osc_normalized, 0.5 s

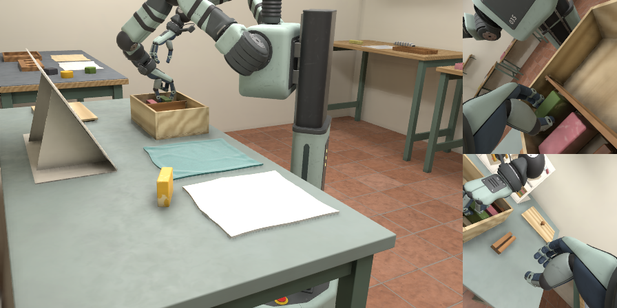R 502 -112 182, 0 0 -100, 73 69 0, 27, tips 13 19 104, 17 59 105, 3 59 105, -10 59 102. L 407 68 72, -2 -2 -100, 70 71 -2, 20, tips 14 -21 104, 20 -53 105, 6 -54 106, -8 -36 47. Base. Camera -284 1452 423, 29 -90 -34, -95 -31 2

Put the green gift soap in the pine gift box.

[0.000, 0.000, 0.000, 0.000, 0.000, 0.000, 0.32, 0.000, 0.000, 0.000, 0.000, 0.000, 0.000, 0.000, 0.000, 0.000, 0.000, 0.000, 0.000, 0.002, -0.004, -0.069, 0.000, 0.000, 0.000, 0.88, 0.000, 0.000, 0.000, 0.000, 0.000, 0.000, 0.000, 0.000, 0.000, 0.000, 0.000, 0.000, 0.000, 0.000, 0.000]
